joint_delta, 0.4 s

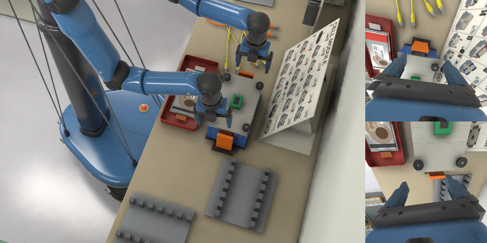R joints 0 13 100 1 -107 83, 524 -211 163, 9 1 -100, 99 13 10, 94. L joints -18 30 73 0 -102 -72, 594 47 167, 3 -1 -100, 100 0 3, 94. Torso joints 802. Base. Camera 704 -1035 1677, -16 46 -87, 95 31 -2

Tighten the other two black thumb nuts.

R537502520504502001500 L523423655498439948500 B500500500
